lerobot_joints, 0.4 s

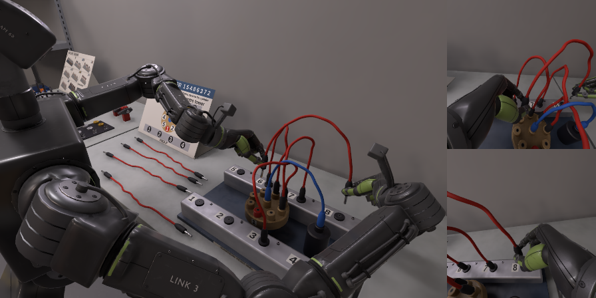R joints 54 43 -18 62 87 -73 11, 625 -327 175, 1 75 -67, 100 0 1, 3, tips 17 35 124, 18 61 126, 7 45 63, -10 43 56, -22 42 51. L joints 99 6 -97 105 39 -82 151, 504 -133 206, 37 -59 -72, -87 -49 -5, 3, tips 20 -34 124, 16 -59 125, 7 -46 62, -10 -44 55, -22 -42 50. Torso joints 429. Base. Camera 77 -581 602, 48 72 -50, 82 -57 -2
{"right_j1.pos": 53.8, "right_j2.pos": 42.8, "right_j3.pos": -17.8, "right_j4.pos": 61.9, "right_j5.pos": 87.0, "right_j6.pos": -72.7, "right_j7.pos": 10.8, "right_grip.pos": 3, "right_thumb_x.pos": 17.0, "right_thumb_y.pos": 35.3, "right_thumb_z.pos": 124.1, "right_index_x.pos": 17.7, "right_index_y.pos": 61.0, "right_index_z.pos": 125.9, "right_middle_x.pos": 6.5, "right_middle_y.pos": 44.9, "right_middle_z.pos": 62.8, "right_ring_x.pos": -9.9, "right_ring_y.pos": 43.1, "right_ring_z.pos": 55.6, "right_little_x.pos": -21.6, "right_little_y.pos": 41.7, "right_little_z.pos": 50.9, "left_j1.pos": 98.6, "left_j2.pos": 5.9, "left_j3.pos": -97.2, "left_j4.pos": 105.2, "left_j5.pos": 39.1, "left_j6.pos": -82.3, "left_j7.pos": 150.7, "left_grip.pos": 4, "left_thumb_x.pos": 19.7, "left_thumb_y.pos": -33.8, "left_thumb_z.pos": 123.6, "left_index_x.pos": 16.4, "left_index_y.pos": -59.1, "left_index_z.pos": 125.4, "left_middle_x.pos": 6.9, "left_middle_y.pos": -45.6, "left_middle_z.pos": 61.9, "left_ring_x.pos": -10.5, "left_ring_y.pos": -43.6, "left_ring_z.pos": 55.1, "left_little_x.pos": -22.2, "left_little_y.pos": -42.5, "left_little_z.pos": 50.1, "t1.pos": 429.1, "forward.pos": 0.0, "left.pos": 0.0, "turn_left.pos": 0.0}

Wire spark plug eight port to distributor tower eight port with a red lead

{"right_j1.pos": 50.1, "right_j2.pos": 41.4, "right_j3.pos": -16.6, "right_j4.pos": 59.9, "right_j5.pos": 88.8, "right_j6.pos": -70.5, "right_j7.pos": 7.7, "right_grip.pos": 0, "right_thumb_x.pos": 19.6, "right_thumb_y.pos": 56.6, "right_thumb_z.pos": 115.9, "right_index_x.pos": 19.0, "right_index_y.pos": 39.8, "right_index_z.pos": 117.6, "right_middle_x.pos": 6.5, "right_middle_y.pos": 44.9, "right_middle_z.pos": 62.7, "right_ring_x.pos": -10.0, "right_ring_y.pos": 43.4, "right_ring_z.pos": 55.4, "right_little_x.pos": -21.0, "right_little_y.pos": 41.2, "right_little_z.pos": 51.2, "left_j1.pos": 90.3, "left_j2.pos": 5.7, "left_j3.pos": -96.5, "left_j4.pos": 104.8, "left_j5.pos": 30.0, "left_j6.pos": -83.9, "left_j7.pos": 151.2, "left_grip.pos": 0, "left_thumb_x.pos": 17.1, "left_thumb_y.pos": -51.6, "left_thumb_z.pos": 117.4, "left_index_x.pos": 19.7, "left_index_y.pos": -38.9, "left_index_z.pos": 117.2, "left_middle_x.pos": 6.8, "left_middle_y.pos": -45.2, "left_middle_z.pos": 62.4, "left_ring_x.pos": -10.5, "left_ring_y.pos": -43.7, "left_ring_z.pos": 54.6, "left_little_x.pos": -21.7, "left_little_y.pos": -41.9, "left_little_z.pos": 50.5, "t1.pos": 427.4, "forward.pos": -0.3, "left.pos": 0.1, "turn_left.pos": 0.0}
